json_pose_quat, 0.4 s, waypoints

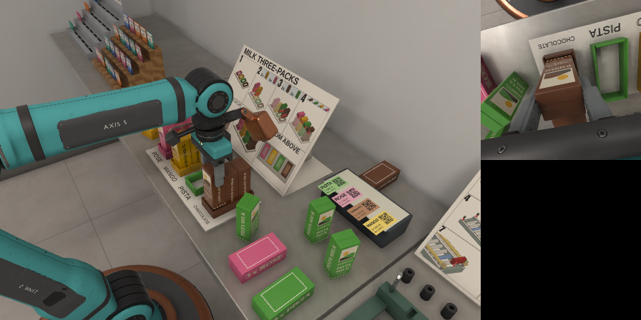R 359 0 128, 0 0 -100, -2 100 0, 48. Base. Camera 80 -555 694, 42 64 -64, 84 -54 0
{"arm": {"position": [0.359, 0.000, 0.128], "rotation": [0.000, -0.010, 1.000, -0.002], "gripper": 0.048}, "base": [0.000, 0.000, 0.000]}

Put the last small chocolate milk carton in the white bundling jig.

{"arm": {"position": [0.359, 0.000, 0.117], "rotation": [0.001, -0.004, 1.000, -0.001], "gripper": 0.044}, "base": [0.000, -0.001, 0.000]}
